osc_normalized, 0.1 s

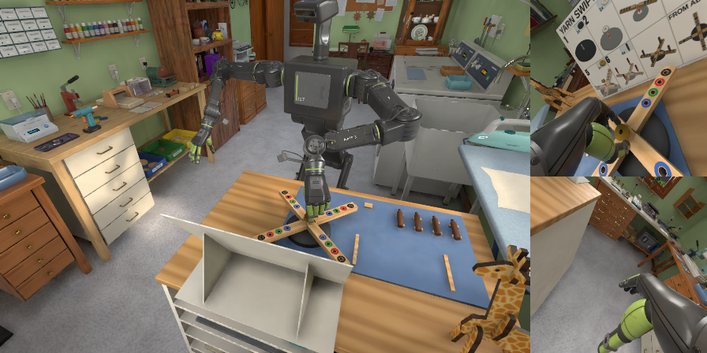R 396 -415 862, 0 0 -100, 100 0 0, 96, tips 15 -12 123, 21 106 124, 4 106 125, -13 107 122, -28 104 102. L 584 228 916, 0 0 -100, -85 -53 0, 18, tips 16 -25 124, 15 -71 125, 7 -44 69, -10 -42 62, -21 -40 55. Base. Camera 1193 465 1503, -69 -46 -56, -54 84 -3

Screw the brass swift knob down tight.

[0.000, 0.000, 0.000, 0.000, 0.000, 0.000, -1.00, 0.000, 0.000, 0.000, 0.000, 0.000, 0.000, 0.000, 0.000, 0.000, 0.000, 0.000, 0.000, 0.000, 0.000, 0.000, 0.000, 0.000, 0.000, 0.000, 0.000, 0.000, 1.00, -0.015, -0.023, -0.005, 0.001, 0.018, -0.006, 0.000, 0.000, 0.000, 0.000, 0.000, 0.000, 0.000, 0.000, 0.000, 0.000, 0.000, 0.000]
